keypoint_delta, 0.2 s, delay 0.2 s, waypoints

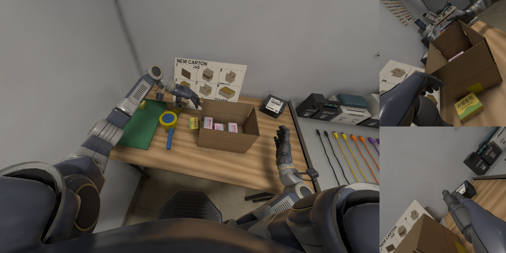R 348 502 284, -64 0 77, 77 0 64, 29, tips 55 104 75, 26 143 96, 5 153 102, -18 145 97, -40 123 85. L -13 506 466, 14 99 0, -99 14 -2, 88, tips 15 5 125, 22 -98 126, 4 -98 125, -13 -99 122, -27 -95 107. Base. Head 3 56. Camera 1435, 0 83 56, 100 0 0

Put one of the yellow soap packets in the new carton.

R501500500503500503496501497t500500500i500500501m500500500r500500500l500500499 L504578500504499500496501500t500500500m500500500r500500500l499497499 B500500500 E503497
